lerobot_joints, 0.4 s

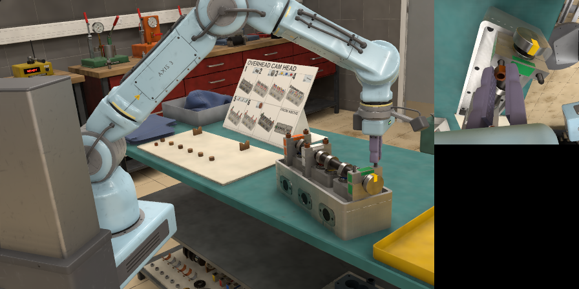R joints 71 43 1 79 -21 69 -167, 264 -564 176, -1 0 -100, -98 19 1, 12. Torso joints 501. Base. Camera -688 -627 535, 87 39 -32, 38 -92 -9
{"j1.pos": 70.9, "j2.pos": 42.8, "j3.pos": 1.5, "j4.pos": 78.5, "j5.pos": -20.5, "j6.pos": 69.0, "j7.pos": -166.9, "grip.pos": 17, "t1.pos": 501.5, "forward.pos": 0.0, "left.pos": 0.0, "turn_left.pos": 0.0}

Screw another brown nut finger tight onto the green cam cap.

{"j1.pos": 73.3, "j2.pos": 43.3, "j3.pos": 5.8, "j4.pos": 78.8, "j5.pos": -23.8, "j6.pos": 68.4, "j7.pos": -164.3, "grip.pos": 0, "t1.pos": 501.7, "forward.pos": 0.1, "left.pos": 0.2, "turn_left.pos": 0.0}
